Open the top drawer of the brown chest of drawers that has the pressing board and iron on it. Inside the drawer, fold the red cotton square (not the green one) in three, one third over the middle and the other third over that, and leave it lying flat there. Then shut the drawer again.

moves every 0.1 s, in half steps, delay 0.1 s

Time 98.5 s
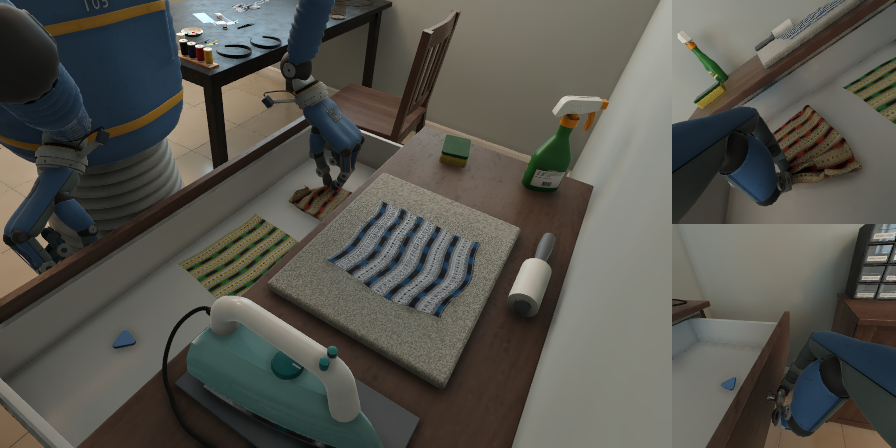C541 R383673396542585468440499420012t524542698i530587699m511572601r481569590e403554377 L509679499501600499416502554000t527438694i531412696m511428602r481431590e499507528

L501498497
L503498497t501496499i501504499
Lt501494499i501505499
L502496499
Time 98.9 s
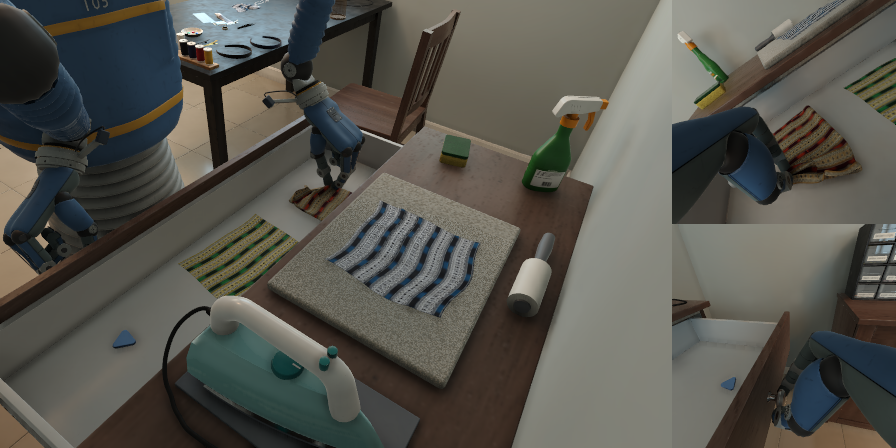C541 R383673396542585468440499420012t524542698i530587699m511572601r481569590e403554377 L510678498501600499416502554000t527438695i531412697m511428601r481431590e499507528

hold
L500496500t500493498i500506498
Li501507498
L498494501
hold
L498492501
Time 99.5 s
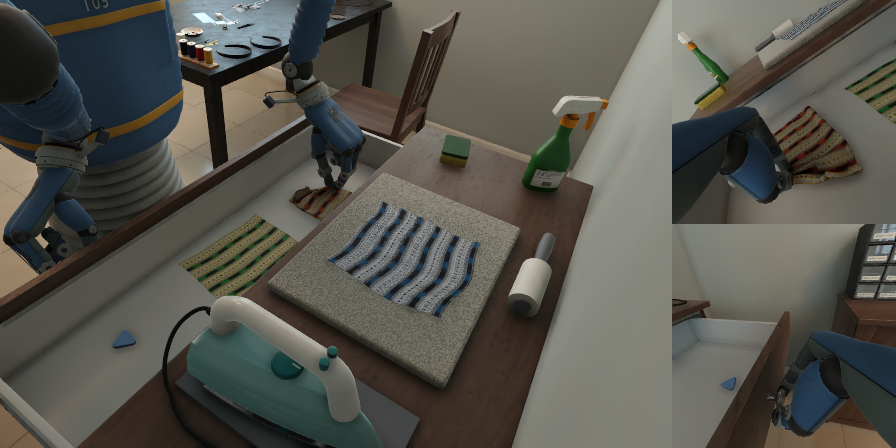C541 R383673396542585468440499420012t524542698i530587699m511572601r481569590e403554377 L510678498502600499416502554000t527437696i531412698m511428601r481431590e499507528

hold
hold
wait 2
L497494499
L497492499
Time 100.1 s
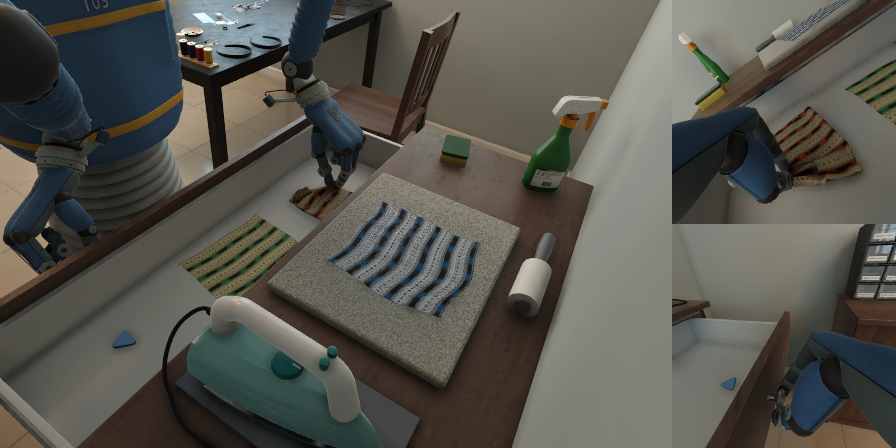C541 R383673396542585468440499420012t524542698i530587699m511572601r481569590e403554377 L510678498502600499416502554000t527437696i531412698m511428601r481431590e499506528

L497488499
L497486499
L497480499
L494476496
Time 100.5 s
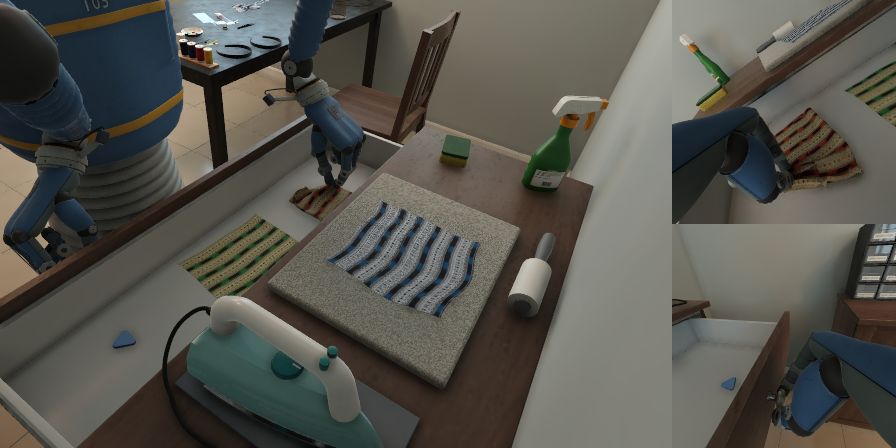C541 R383673396542585468440499420012t524542698i530587699m511572601r481569590e403554377 L510676498502600499416502554000t527437696i531412698m511428601r481431590e499505528

L492470493
L490468491
L492474493
hold
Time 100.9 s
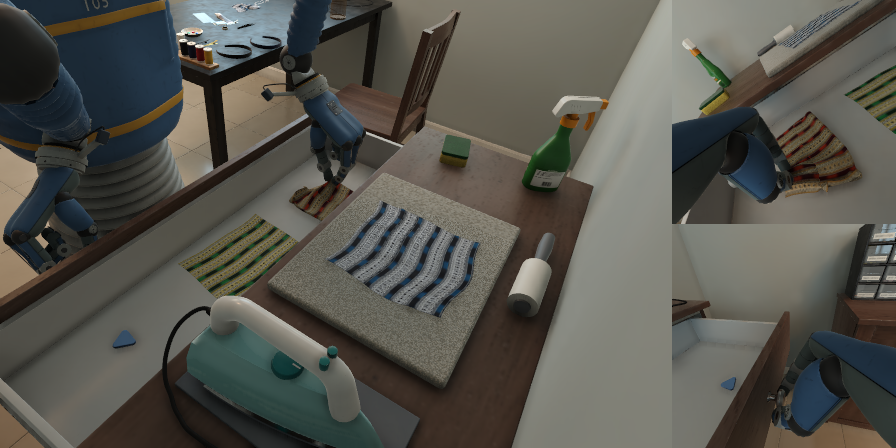C541 R383673396542585468440499420012t524542698i530587699m511572601r481569590e403554377 L509672497502600499416502554000t527437696i531412698m511428601r481431590e498502528

hold
L497496499
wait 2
L508482483506500495500
L518470466514500492500
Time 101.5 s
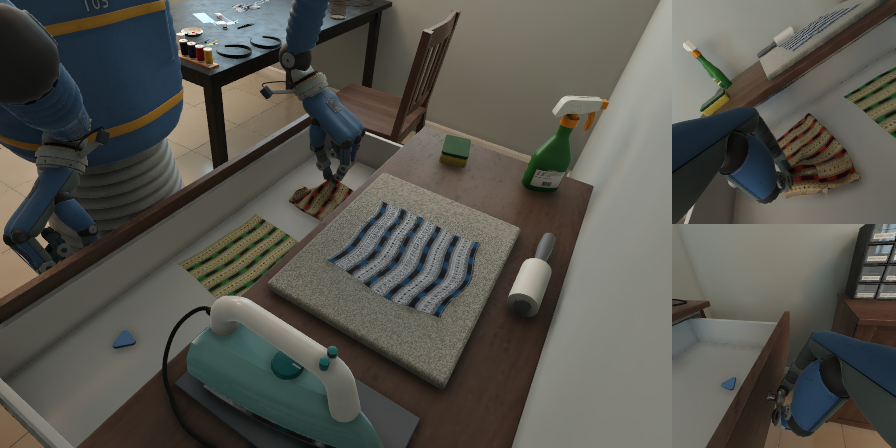C541 R383673396542585468440499420012t524542698i530587699m511572601r481569590e403554377 L509672497502600499416502554000t527437696i531412698m511428601r481431590e497500527

L521460440521500488500
L516460418527500486500
L501472403528500483500
L485482393529500482500e365492326
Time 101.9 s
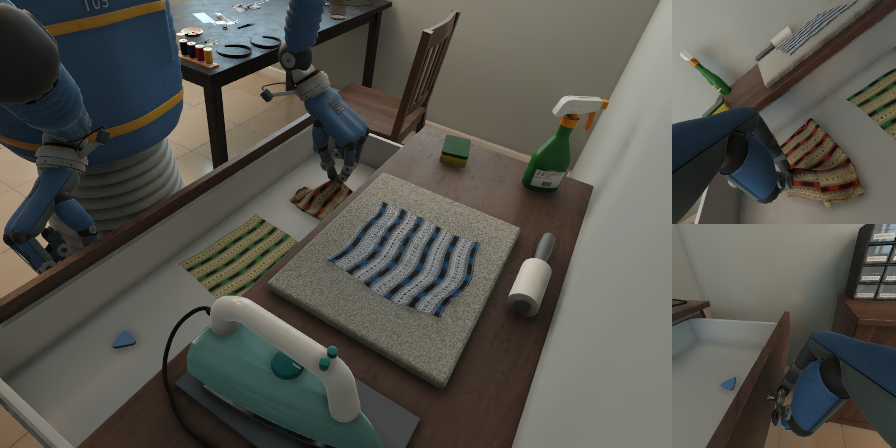C541 R383673396542585468440499420012t524542698i530587699m511572601r481569590e403554377 L512668491506600507416501554000t527437696i531412698m511428601r481431590e489494515

L464498395526502484500e382512353
L448510403522502486500e412528391
Rt504532491i506468485 L430520426517502488500e456540436
L421526456e498548477
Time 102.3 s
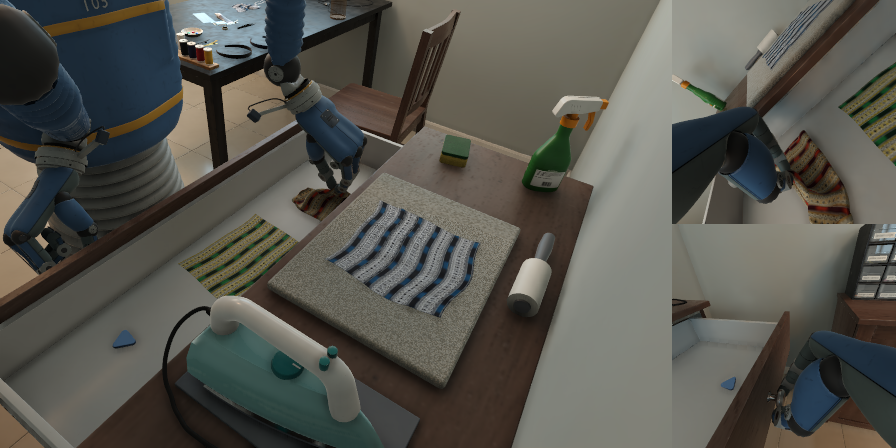C541 R383673396542585468440499420012t524542698i530586699m511572601r481569590e403554378 L510666476513597521416500554000t527437696i531412698m511428601r481431590e472493492

L425524494e539548518
L438522523e552544534
L456524533496500502500
L469528529494500505500
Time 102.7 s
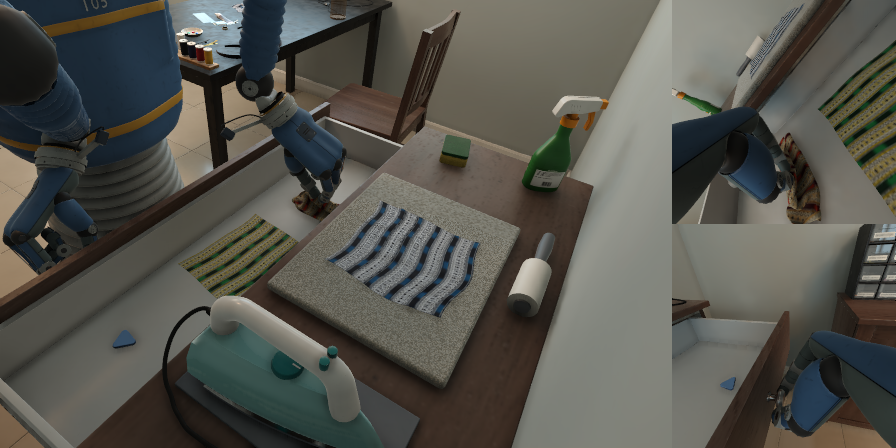C541 R383673396542585468440499420012t524541698i531586699m511572601r481569590e403554377 L499670472517595526416501554000t527437696i531412698m511428601r481431590e472499490

L482524519
hold
hold
L497500503
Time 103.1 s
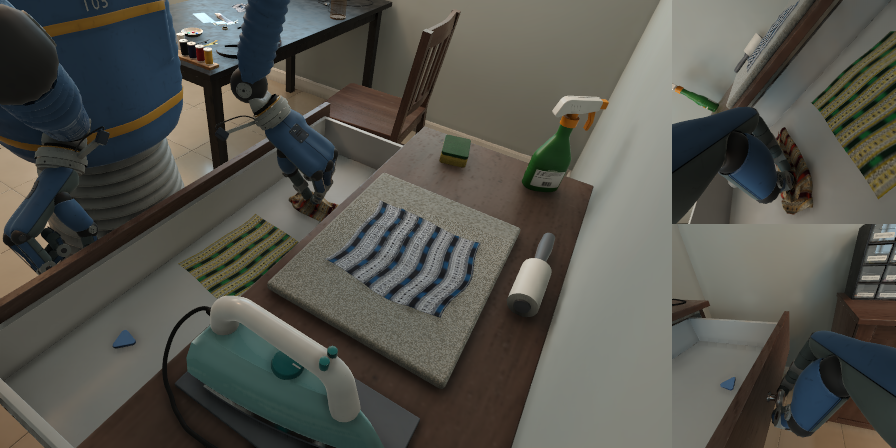C541 R383673396542585468440499420012t524541698i531586699m511572601r481569590e403554377 L495674475516596523416501554000t527437696i531412698m511428601r481431590e477504493

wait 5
L501498502
hold
hold
L499498503
L500498504498500501500
L500500504493498503500
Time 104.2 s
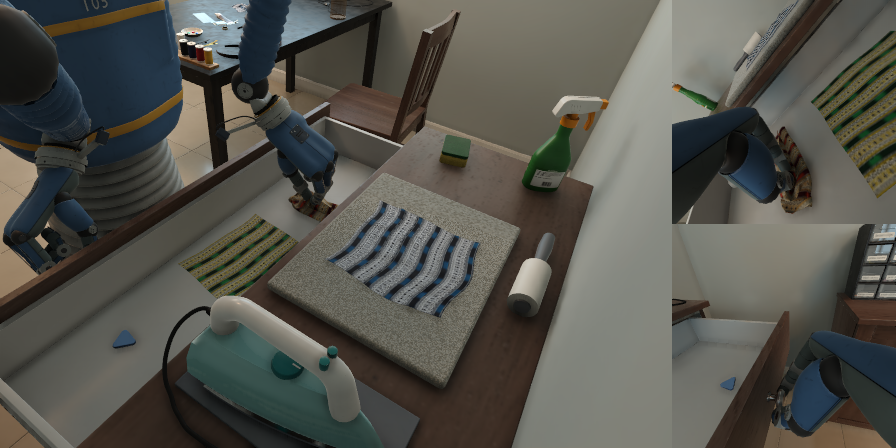C541 R383673396542585468440499420012t524541698i531586699m511572601r481569590e403554377 L495674475515596523416500554000t527437696i531412698m511428601r481431590e477504494

L501500506490496507500
L501502506487494510500
L502502505485494511500
L502502505486494513500
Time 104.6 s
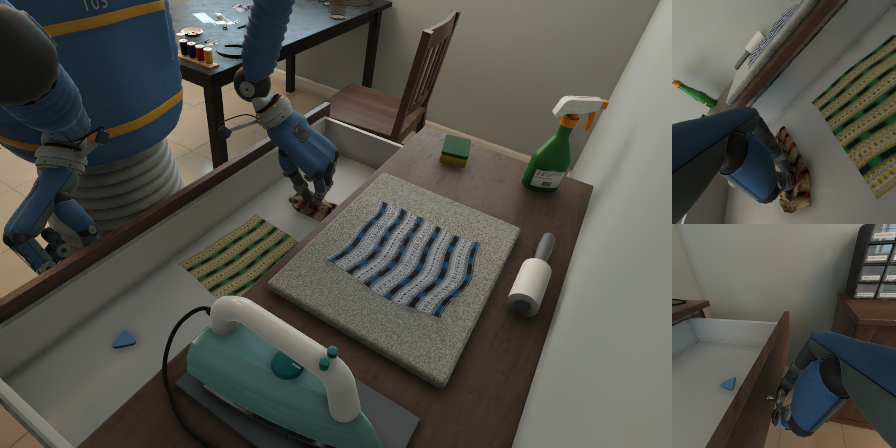C541 R383673396542585468440499420012t524541698i531586699m511572601r481569590e403554377 L495675476513597520415500553000t527437696i531412698m511428601r481431590e480504497

L502502505485494511500
L502502504484494514500
L501504506483494512500
L501504506483494512500
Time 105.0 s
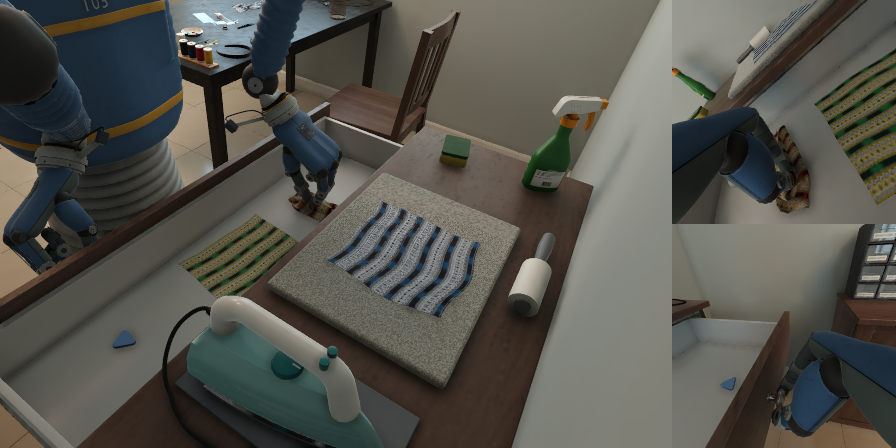C541 R383673396542585468440499420012t524541698i531586699m511572601r481569590e403554377 L495676476506599513414499550000t527437696i531412698m511428601r481431590e486505504

L501504506485494511500
Rt505533491 L502502504485496511500
L500502504490496511500
L500502504495498513500
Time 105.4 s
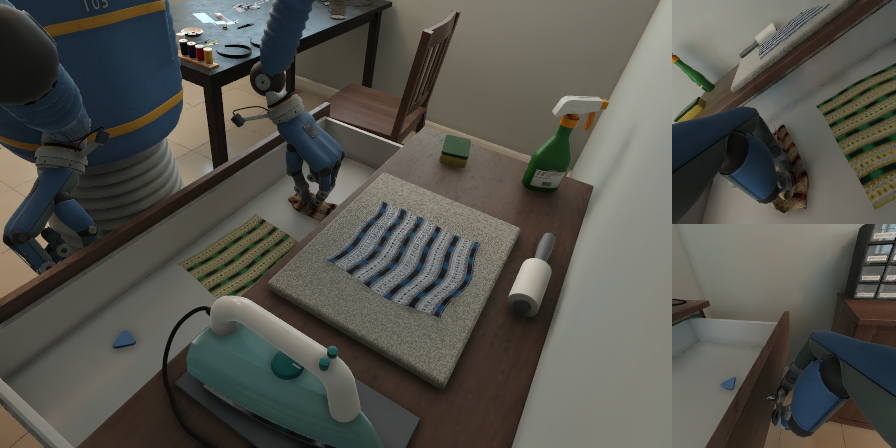C541 R383673396542585468440499420012t524541698i531586699m511572601r481569590e403554377 L495677476500600505412497548000t527437696i531412698m511428601r481431590e492507513

L495502504501498513500i501506498
L495498502502498510500t500494499i500505499
L493498503503500507500t500495499i500504499m500500501r500500501
L493496503502500505500t500501500i500499500m500501507r501502506
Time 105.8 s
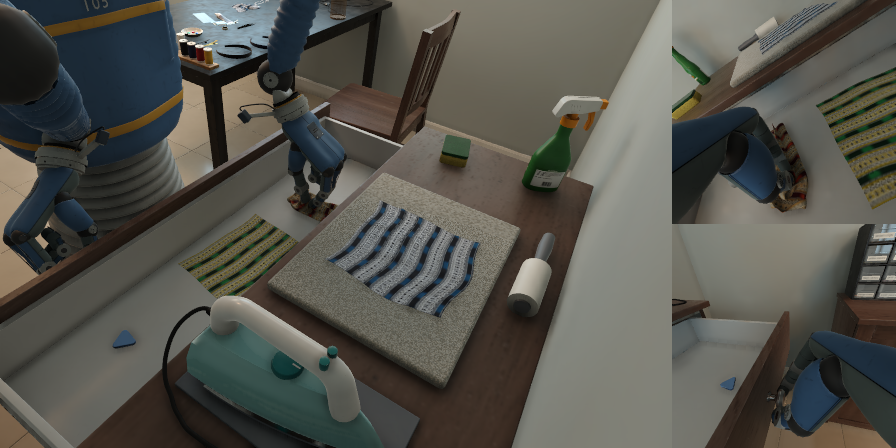C541 R383673396542585468440499420012t524541698i531586699m511572601r481569590e403554377 L495677476493600504412492547000t527437696i531412698m511428601r481431590e494506517

L494498505t500509501i499492501m499502515r501504511
L492498506502500504500t499512502i498489502m499501510r500502510
L492498506t499514502i498486502r500501509
L492498506500500500500t500510501i498487502m500500504r500501507
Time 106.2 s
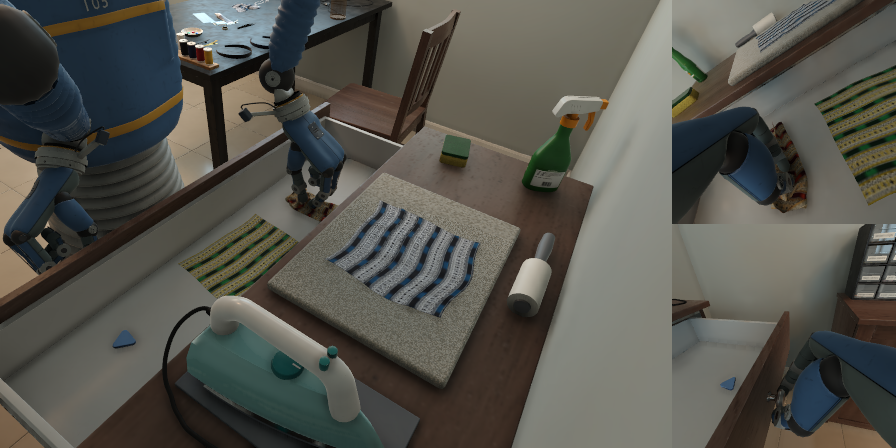C541 R383673396542585468440499420012t524541698i531586699m511572601r481569590e403554377 L494677477491599505412490547000t527444697i530407698m511430613r482434600e494505517

L492500506499500498500t500510501i498486502m500500504
L490500507t500505500i498487501
L490500507498500496500t500504500i498486501m500500503
L488502508i498488501
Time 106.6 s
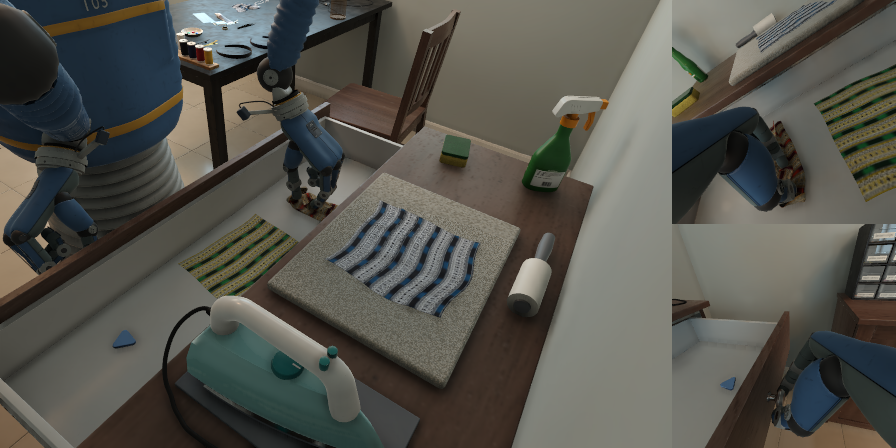C541 R383673396542585468440499420012t524541698i531586699m511572601r481569590e403554377 L493677477491600504412490547017t526456698i528396700m511430617r482435606e494505517

L490502507t500504500i498488501
L490502507499500498500
L490502507t500505500i498489500
L490502507499500498500
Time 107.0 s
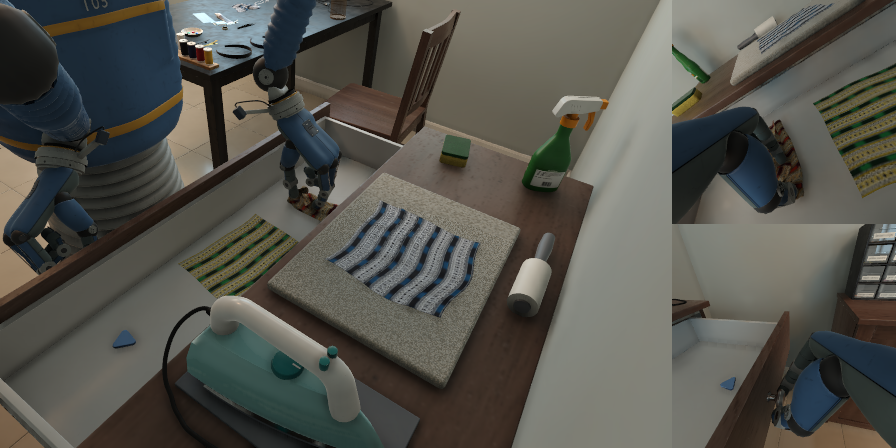C541 R383673396542585468440499420012t524541698i531586699m511572601r481569590e403554377 L491677478493600504412492547025t526459698i527387700m511430620r482435606e494506517

L490502507t500505500i498491500
L488502508i499494500
L491502509t500506500i499493500
L489502509500500500500i499495500
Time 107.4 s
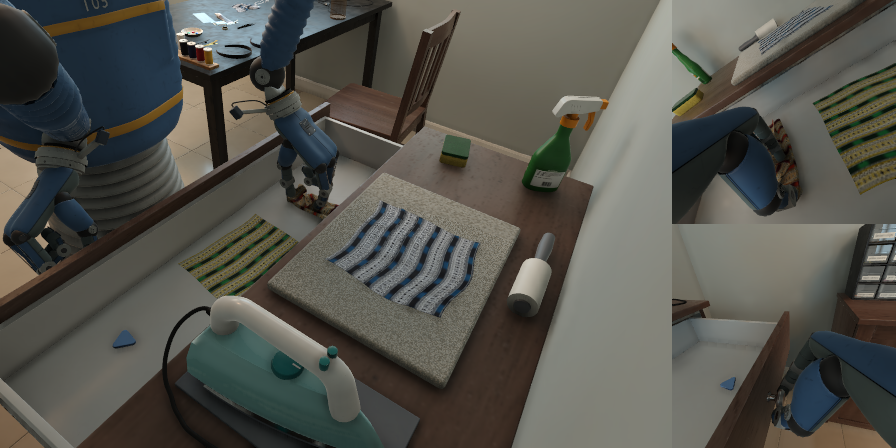C541 R383673396542585468440499420012t524541698i531586699m511572601r481569590e403554377 L490677478494600503412493547034t526464698i526379700m511430620r482435606e495507517

L491502509t500506500i499494500
L489502509i499496500
L490502507t500505500i500495500
L490502507500500500500i500497500
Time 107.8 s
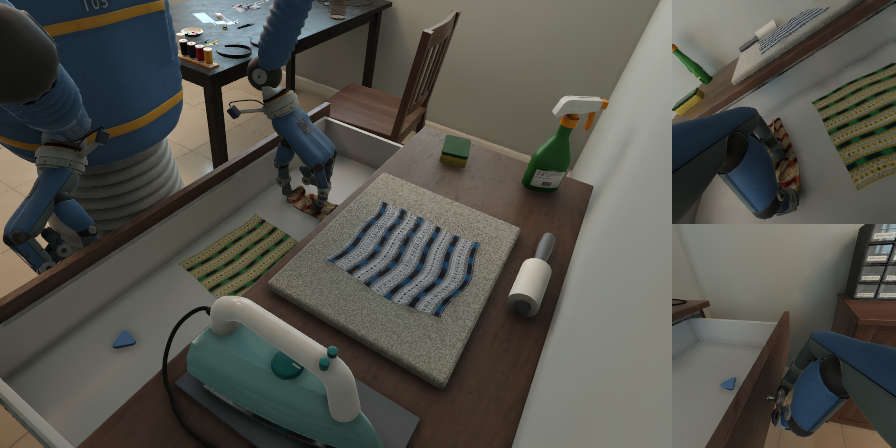C541 R383673396542585468440499420012t524541698i531586699m511572601r481569590e403554377 L489677479495600503412494547042t526470698i525374700m511430620r482435606e495508517

L490502507t500505500i500496500
L489502509i500497500
L489500509500500500500t500506500i501496500
L489500509
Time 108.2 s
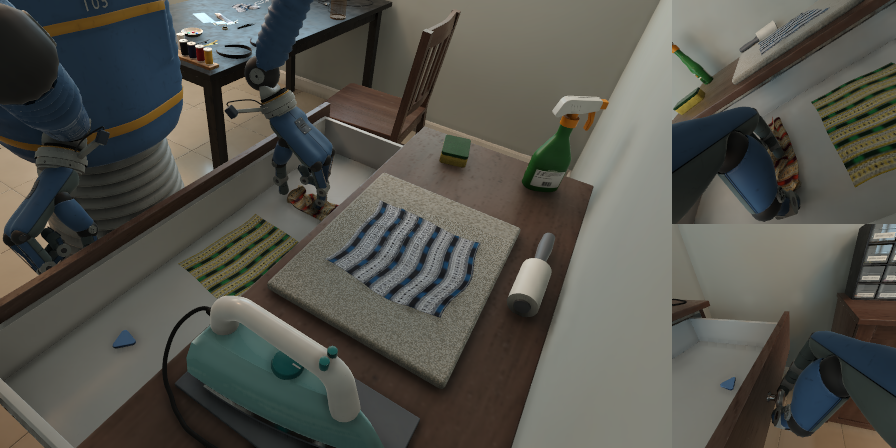C541 R383673396542585468440499420012t524541698i531586699m511572601r481569590e403554377 L488677479495600502412495547049t526475698i525370699m511430620r482435606e495508517

L488500508t500506500i501496500
L490500507502498499500
L490500507t500505500i501496500
L490500507
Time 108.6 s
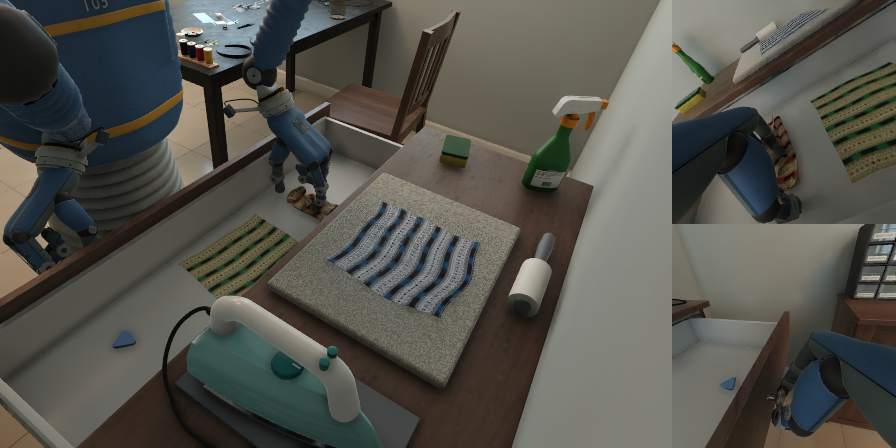C541 R383673396542585468440499420012t524541698i531586699m511572601r481569590e403554377 L486677480496600502412495547058t526481698i526364699m511430620r482435606e495509517

L490500507500500500500i500499500
Li500501500
L495492504i500503500
L497472503
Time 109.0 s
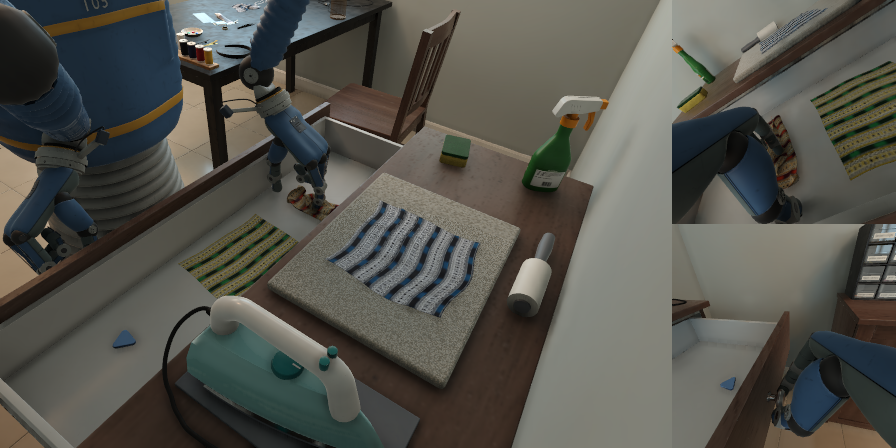C541 R383673396542585468440499420012t524541698i531586699m511572601r481569590e403554377 L485677481496600502412496547062t526484698i527362699m511430620r482435606e495510516

L508456512500502500500t500492500i500508500
L527446525498506496500t500488500i499513500
L551446545498508495500t500489500i499513500e518450571
L572452562495512494500t500501500i500501500
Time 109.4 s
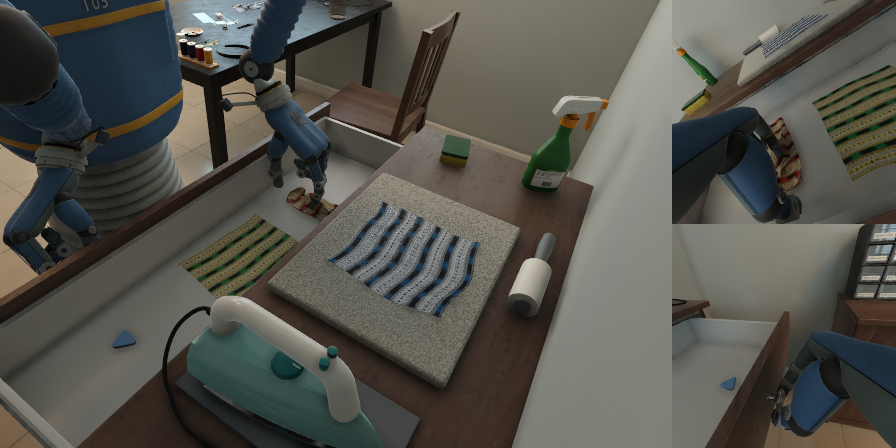C541 R383673396542585468440499420012t524541698i531586699m511572601r481569590e403554377 L486673482497600502412496548052t526478698i527370699m511430620r482435606e495505518

L578460571494512492500t500496500i501504500m500500498r500500498
L570468563495510494500t500498500i500504500m500500501r500500501
Rt506533491 L548478549498508495500t500496500i500505500m500500501r500500501
L528486529498504496500t500497500m500500501r500500501
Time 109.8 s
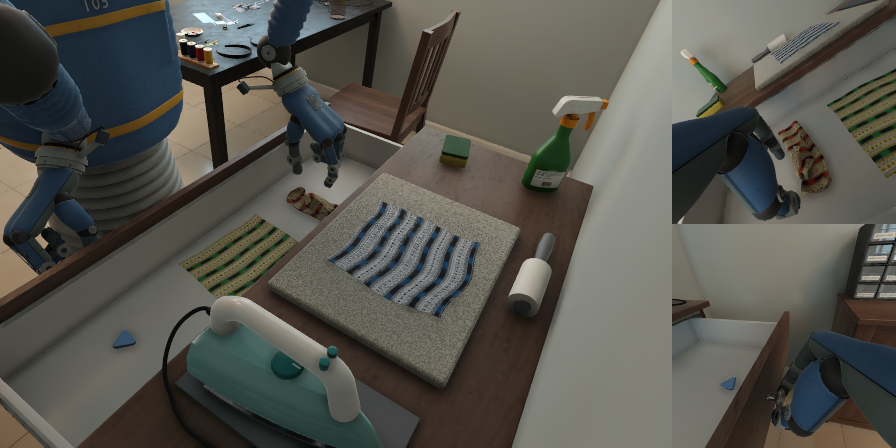C541 R383673396542585468440499420012t524541698i531586699m511572601r481569590e403554377 L497666491501600499415501553043t526473698i527377699m511430619r482435606e499499533

Lt501491499i501507499m500500497r500500497
Lt500497500i500501500m500500499r500500499
Lt500501500m500500501
Li499498501r500500502
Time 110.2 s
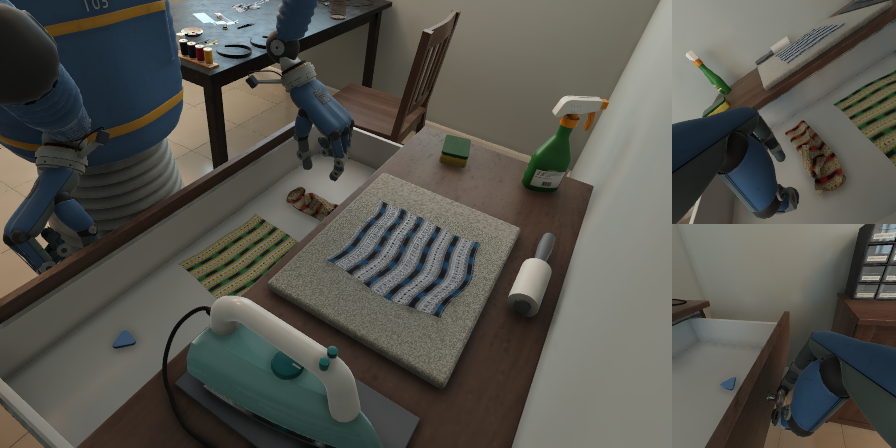C541 R383673396542585468440499420012t525541698i531586699m511572601r481569590e403554377 L501665494502600498416502555034t527466698i527383699m511430618r482435605e500497538

Lr500500501
L498496496500504500500t500489500i500507500
L499498492500510500500t500486500i501512500
L500498485500520500500t500486500i501512500
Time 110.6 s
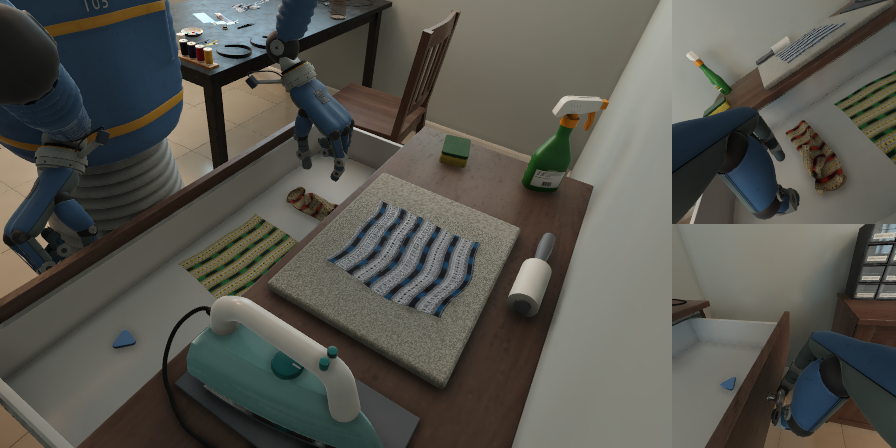C541 R383673396542585468440499420012t525541698i531586699m511572601r481569590e403554377 L501665494502600499416502555036t526468698i526381700m511430620r482436606e500497538

L499500478502532499500t500488500i501512500
L499500472503542501500t500496500i501512500
L500502470503548501500t500497500i501505500
L501502467503548501500t500501500
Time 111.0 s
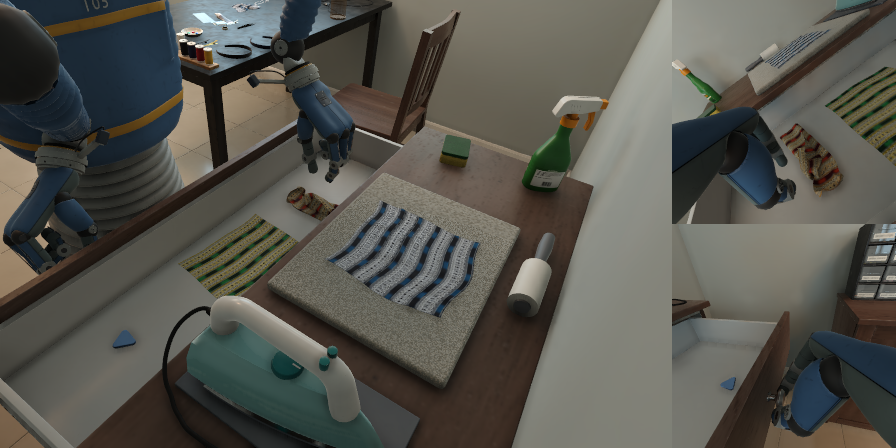C541 R383673396542585468440499420012t525541698i531586699m511572601r481569590e403554377 L501665492502600499425502566012t526451698i528397700m511430620r482436606e500497538

L499502468503550501500t500496499i500503499m500500499r500500499
L499502468501550502500t500499500i500502500m499500500r500500501
L499500468501550502500t500498499i500503499m500500499r500500499
L499502468501550502500t501493498i501507498m500500496r500499496
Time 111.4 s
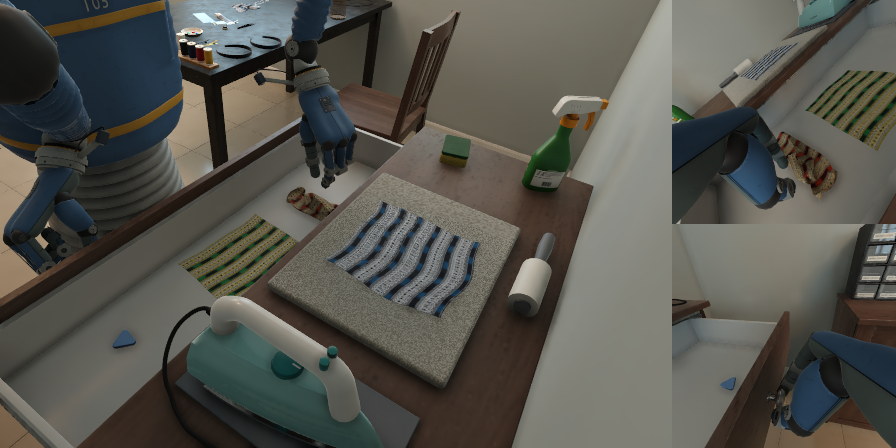C541 R383673396542585468440499420012t525541698i531586699m511572601r481569590e403554377 L501666486501600501444500583008t527450697i529401700m511430619r482436606e500495540

L501500467501550502500t500500501i500501500m500500501r500499500
L501502467501550502500t500496499i500504499m500500499r500500499
L498502466501550502500t500493498i501507498m500500495r500500496
L499502468500550500500t500499500i500499501m500500501r500501501
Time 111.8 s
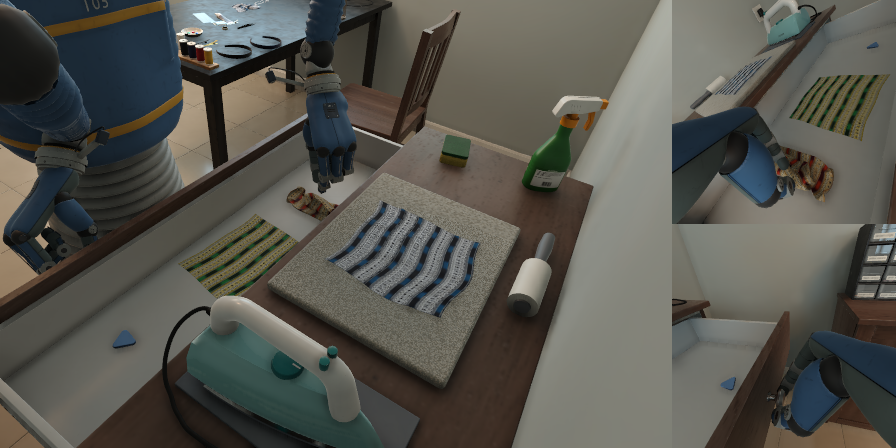C541 R383673396542585468440499420012t525541698i531586699m511572601r481569590e403554377 L501667481500600502468498595005t527448697i529404699m511430619r482435605e501497545

L499502468500550500500t500498500i500500501m500500499r500500499
L503504468500546500500t500496499i500503499m500500496r500499496
L507508466503540501500t500504501i499496501m500500503r500500503
L515514465504532500500m500500504
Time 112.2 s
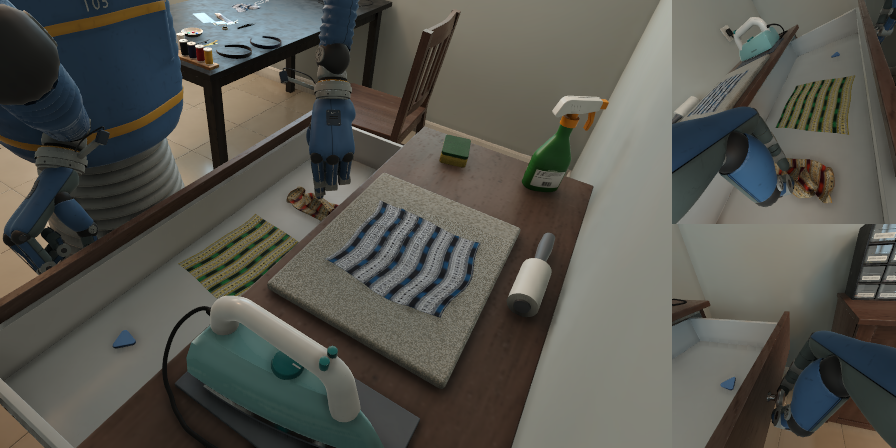C541 R383673396542585468440499420012t525541698i531586699m511572601r481569590e403554377 L501668476500600504494496600000t527443696i530407699m511430615r482435602e504502553

L523522459506526499500m500500504
L528530459506520499500m500499502r500500501
L523534463506514499500
L515536474m500500501
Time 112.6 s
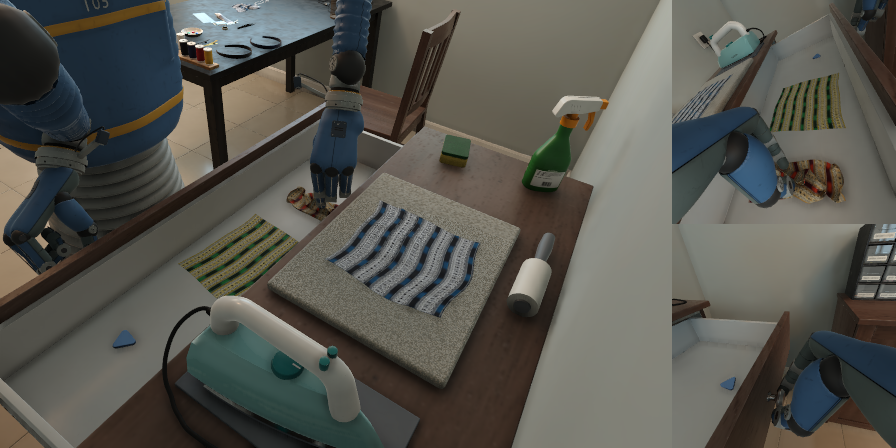C541 R383673396542585468440499420012t525541698i531586699m511572601r481569590e403554377 L504671471501600508511492599006t527448698i529402700m511430619r482436607e507513559

L507534486502504499500
L500528496t500503501i500497500
L498518501
L498508505t500505500i499494500
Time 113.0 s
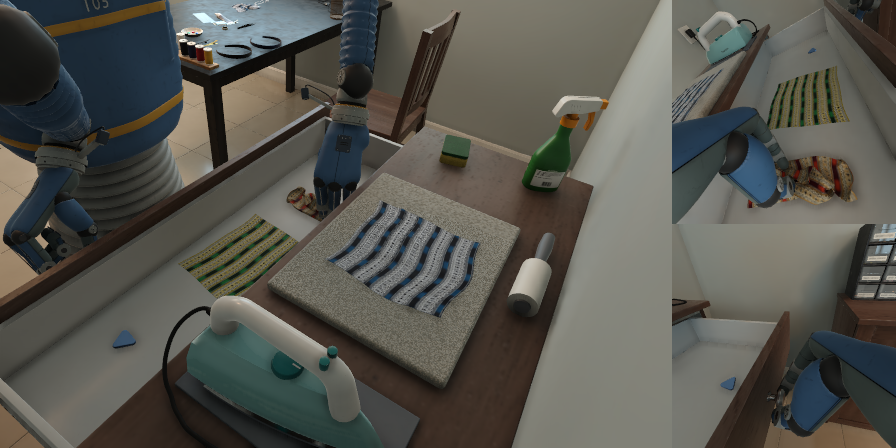C541 R383673396542585468440499420012t525542698i531586699m511572601r481569590e403554377 L506677468501599511514489598007t527449698i529401700m511430620r482436606e508522559

L498506510497498499500i499492501
L499506513496498500500t500506500i498489501
L499504513t500504500i498489501
L499504513496500500500t500506500i497486501
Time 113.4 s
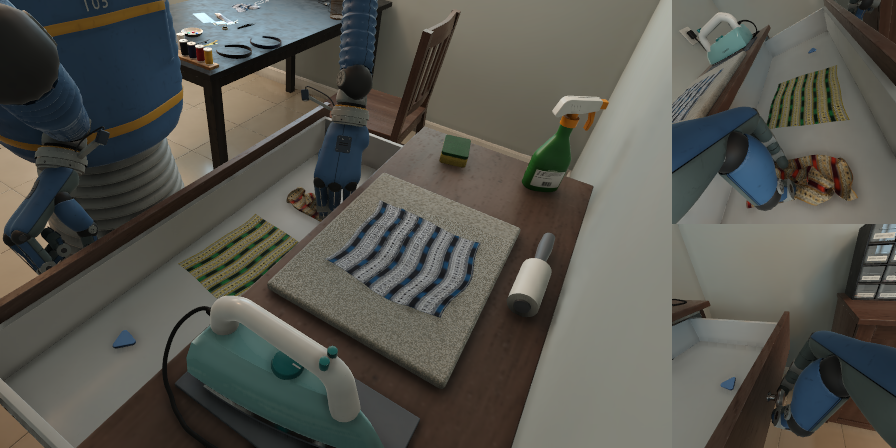C541 R383673396542585468440499420012t525541698i531586699m511572601r481569590e403554377 L506677468501600509514491599013t526454698i529399699m511430620r482436606e508523561

L499504513i497486501
L499504512496500500500t500506500i497484501
L500506511496500500500i497485501
L499506512496498500500t500505500i497483501
